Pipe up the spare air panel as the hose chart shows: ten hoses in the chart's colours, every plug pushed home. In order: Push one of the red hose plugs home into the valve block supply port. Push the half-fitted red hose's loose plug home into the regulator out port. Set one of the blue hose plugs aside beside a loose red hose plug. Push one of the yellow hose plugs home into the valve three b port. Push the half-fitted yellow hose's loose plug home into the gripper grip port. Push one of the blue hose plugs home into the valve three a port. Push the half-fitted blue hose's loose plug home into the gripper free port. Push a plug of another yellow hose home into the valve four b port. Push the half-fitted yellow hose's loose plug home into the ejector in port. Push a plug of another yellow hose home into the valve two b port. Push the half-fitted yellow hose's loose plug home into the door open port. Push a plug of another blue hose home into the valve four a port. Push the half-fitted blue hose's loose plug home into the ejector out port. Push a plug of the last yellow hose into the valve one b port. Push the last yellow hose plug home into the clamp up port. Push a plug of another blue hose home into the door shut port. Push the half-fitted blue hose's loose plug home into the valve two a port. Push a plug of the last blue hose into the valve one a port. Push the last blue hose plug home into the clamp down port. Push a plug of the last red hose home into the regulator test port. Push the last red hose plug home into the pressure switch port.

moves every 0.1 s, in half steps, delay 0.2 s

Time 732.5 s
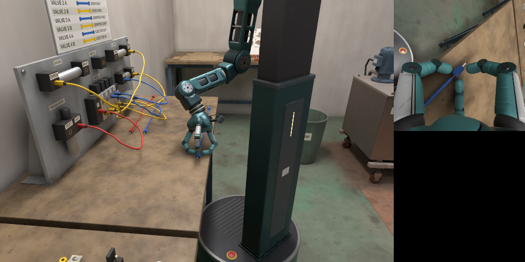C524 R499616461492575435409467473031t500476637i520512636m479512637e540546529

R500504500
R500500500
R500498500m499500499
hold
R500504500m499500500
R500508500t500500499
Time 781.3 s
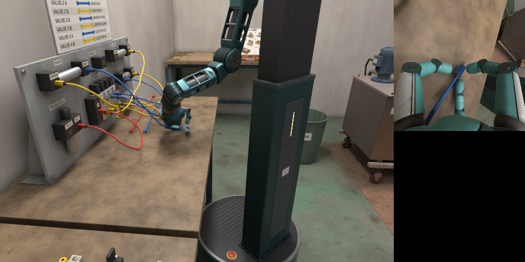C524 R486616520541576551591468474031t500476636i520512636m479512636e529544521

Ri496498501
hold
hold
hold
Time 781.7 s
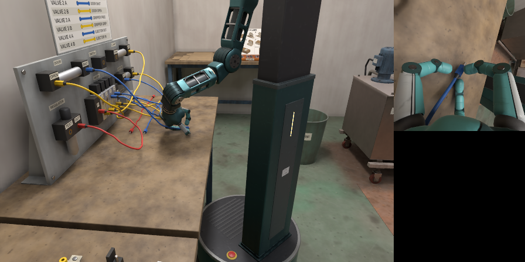C524 R486616520541576551591468474028t500476636i515509638m479512637e529544521

hold
Ri496498501
hold
Ri496498501
Ri496498501
Ri496498501
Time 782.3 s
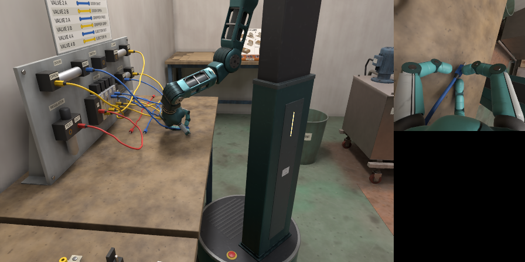C524 R486616520541576551591467474025t500476636i511507639m479512637e529544521

Ri496498501
hold
Ri496498501
hold
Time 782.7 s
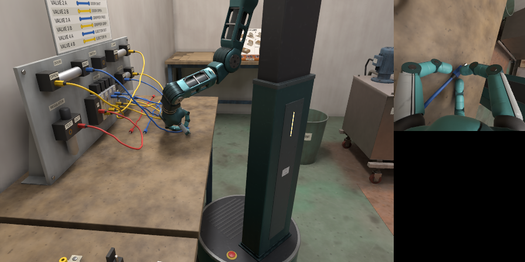C524 R486616520542575551591467474022t500476637i509505640m479512637e529544521

hold
hold
hold
hold
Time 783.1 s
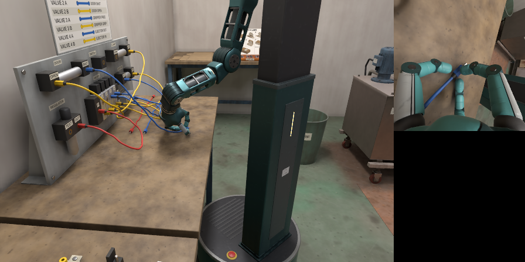C524 R486616520542575551591467474023t500475637i509505641m479512637e529543521

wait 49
Ri496498500
Ri498499500
Ri500500501
Rt500499500i501501500m499501500
Rt500498500i502501500m498501500
Rt500496500i503501500m497502500
Rt500494501i504502500m495503501
Rt500493501i506504497m493504501
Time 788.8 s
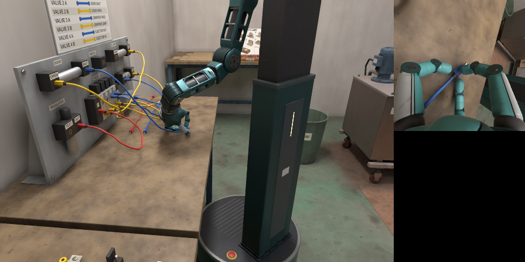C524 R486616520542575551591467474024t500475636i511506641m479512636e529544521

Ri509505496
Ri509505497m492504502
Rt500498501i505503498m500500501
Rt500499501m501499501
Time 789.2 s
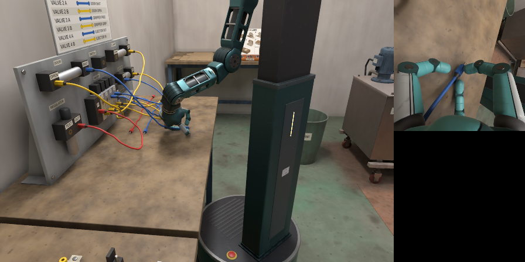C524 R486616520541576551591468474033t500472635i518510638m478513635e529544521

hold
Rt500500501
Rt500502501i499499499
R501506503t500505499i494497497m505497498
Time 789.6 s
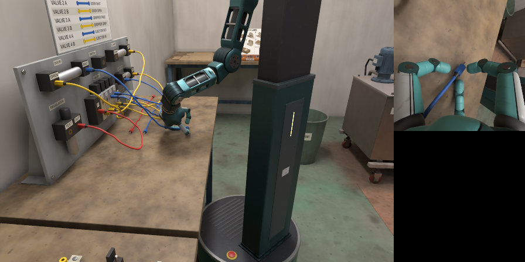C524 R486616520541576551591468474035t500473635i521512637m478513636e529544521

R504502502t500508497i490494494m509495495
R504496502499500497500t500509496i490494494m510494494
R501494503491500501500t500498502i505503502m497502502
R500496504481502503500i508505505
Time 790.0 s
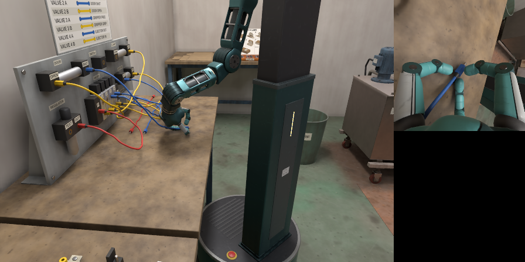C524 R486616520541576551591467474021t500479634i514508633m484509633e529544521

R502500505472502504500
R501502507468502504500
R500502506470502505500
R498502504477502503500
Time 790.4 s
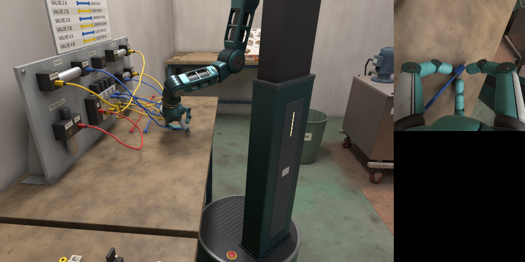C524 R486615520540584538591465479031t500476636i520512636m480512636e534545526

R502502501486502503500
R502500501490500502500
R500500500496500500500
hold
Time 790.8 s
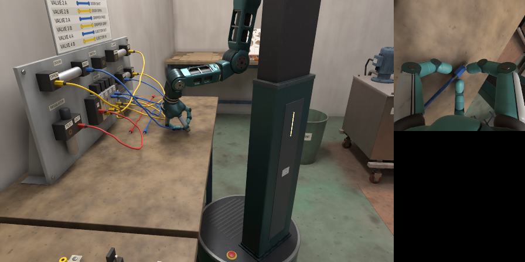C524 R486616521538589524592465483032t500475636i521512636m479512636e539547530

hold
R502502501t500502500i499499500m501499500
R504502502t500508500i494496500m506497500
Rt500512500i490494500m510494500
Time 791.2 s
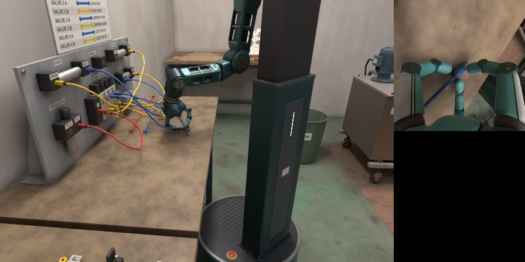C524 R486616521538590522592465484032t500475636i521512636m479512636e540547531

Rt500502499i497498498m503499499
Rt500504497i493496495m506496496
Rt500506495i492495493m509495493
Rm509495494
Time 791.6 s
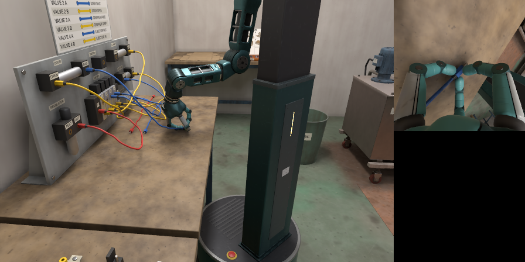C524 R487616521538590523592465484018t500483636i514508636m485509636e540547531

Rt500507497i494496497m509495495
Rt500508496
Ri498499500m510494494
hold
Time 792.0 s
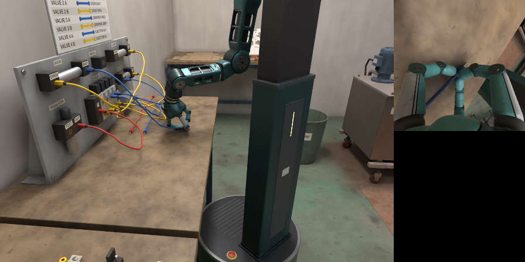C524 R487616521538590523592465484009t500484635i507504630m487508635e540547531

Rm510494493
hold
hold
R500494500
R500484500
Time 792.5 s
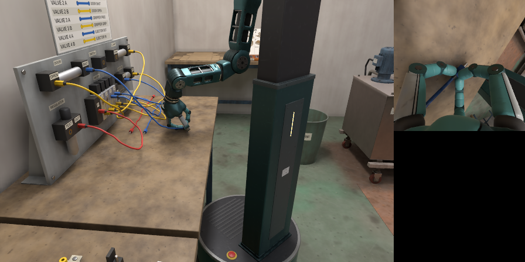C524 R487616521538590523592465484009t500485636i506503630m487508636e540547531

R500476500
R500472500
R502472501
R502478501i499500501m510493492
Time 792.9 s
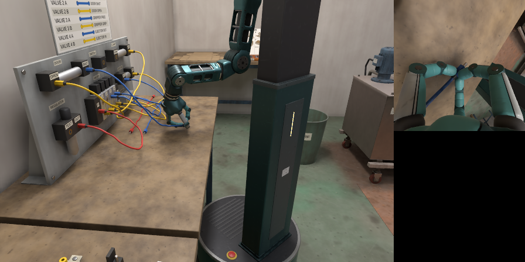C524 R487612521538590523592465484009t500485636i506503630m487508636e541547531

R500488500
Rm510493492
Rt500508494m510493492
Rm510493492
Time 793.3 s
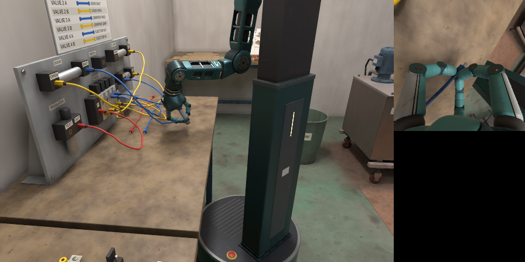C524 R487608521538590523592465484009t500485636i506503631m487508636e541547531

Rm510493492
Rm509493492
R501498498m509492492
R499492487501504498500i500500501m509492492
R497488471500508494500m509492492
R496488442501514487500m509492492
R498488417504522484500m509492492
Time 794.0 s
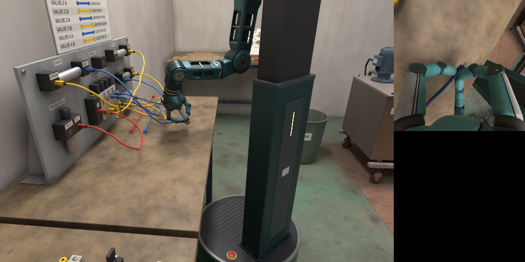C524 R487608520539589522592464482009t500485636i506503631m487508636e540547531

R500486400509526484500m509492492
R505484394511528485500m509492492
R511480394510530487500m509492492
R519478397509534489500m509492492
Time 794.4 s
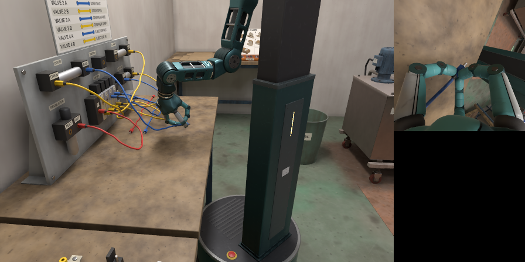C524 R487605503551584519584456468009t500485636i506503631m487508636e528544521

R519480406506536492500m509492492
R517482416503538493500m509491492
R515484428500538494500i500501502m509491492
R512486436497538497500m509491492
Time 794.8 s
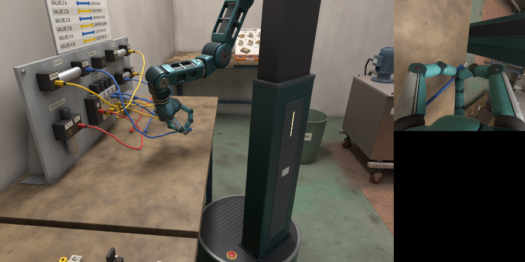C524 R491600480562578511569453446009t500485636i506503631m487508636e517536507

R509488443495538496500m509491492
R506488448495538496500m509491492
R503490451493538495500m509491492
R499490454493538495500m509491492
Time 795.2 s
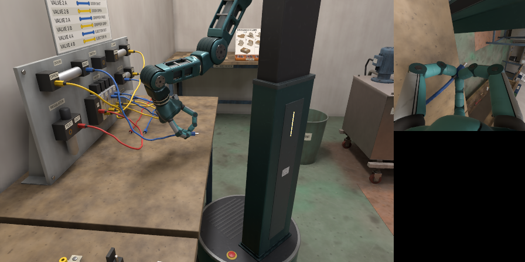C524 R494597465565576492549450429009t500485636i506503631m487508636e513532501

R495490459494538493500m509491491
R494490463494538493500m509491491
R490488466492538492500i501501502m509491491
R490488468492536492500m509491491
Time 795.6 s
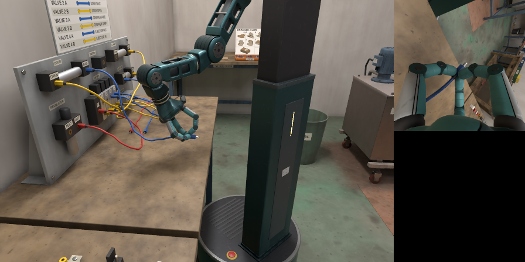C524 R494595454562572470525445420009t500485636i506503631m487508636e511530500

R487488469495536491500m509491491
R484486470495536491500m509491491
R481484473495536491500i500500501m509491491
R480482474495538491500m509491492
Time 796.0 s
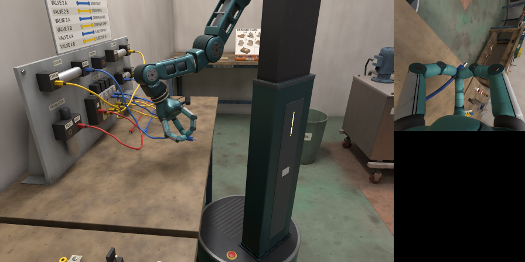C524 R492592446555567450499441419009t500485636i507504632m487508636e510530502

R480482474495538491500m509491492
R481482477497536492500m509491492
R479480478498536490500m509491492
R477478482498536490500m509491492
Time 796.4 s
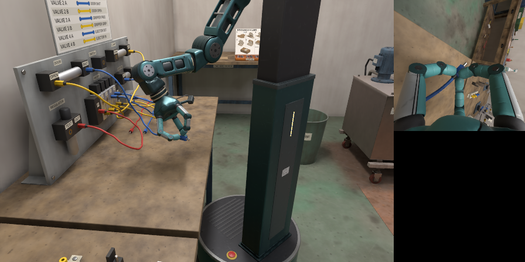C524 R487589440543562434473439425009t500485636i507504632m487508636e509531504

R475476483498538490500m509491492
R476476484498538490500m509491492
R479474487497536492500m509491492
R480472490497536492500m509491492
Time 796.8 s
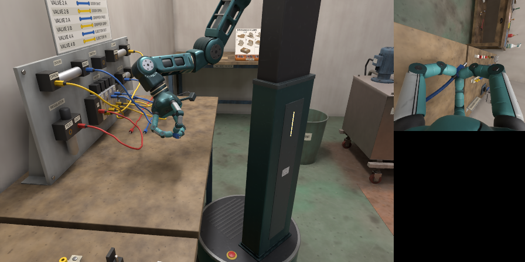C524 R482584435527559424449441437009t500485636i507504632m487508636e510533507

R482470492498536490500m509490492
R483466495498538490500m509490492
R487464499497538492500m509490492
R490460502498536495500m509490492
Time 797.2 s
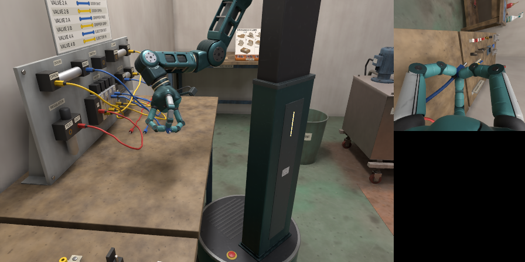C524 R477578432508556418430444455009t500485636i507504632m487508636e514535510

R492456508498536495500m509490492
R493454512499538493500m509490492
R490452518500538494500m509490491
R489450521500538496500m509490491
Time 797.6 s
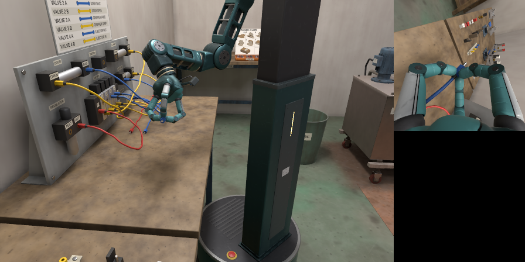C524 R474569433488555418418448478009t500485636i507504632m487508636e520539514

R484452528501538498500m509490491
R480452533504536502500m509490491
R476452536505536504500m509490491
R472454540507538505500m509490491
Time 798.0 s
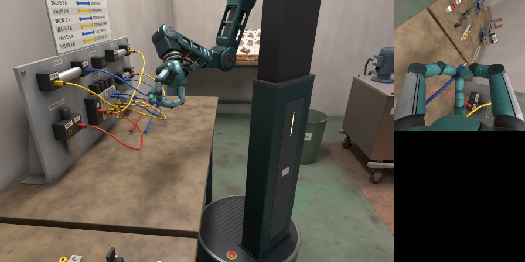C524 R470558438466557425413451502009t500485636i507504632m487508636e524542517

R467456543506538507500m509490491
R464456546505536509500m509490491
R466458551505536509500m509490491
R466458555503536508500m509490491
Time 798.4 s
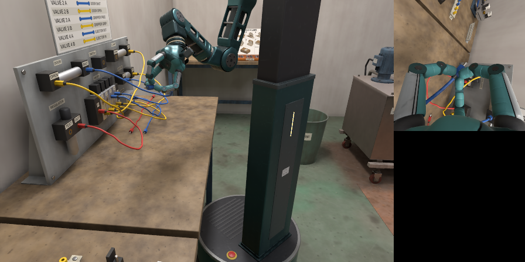C524 R464548447445558440419447524009t500485636i507504632m487508636e526542518

R468462560501538507500i500501500m509490491
R469468565501538507500i500501500m509490491
R470476572502538505500i500501501m509490492
R469480580502538505500t500507495i501502502m507491493
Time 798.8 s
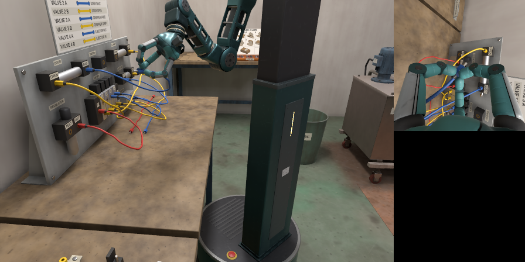C524 R456539459427555459431442544009t500485636i507504632m487508636e525542518

R469490589502536505500t500505496i502502503m505492495
R471502596503536503500t500506496i501502502m506492494
R472514599504538500500i501502501m506492495
R473526595506538496500i499501499m506492494
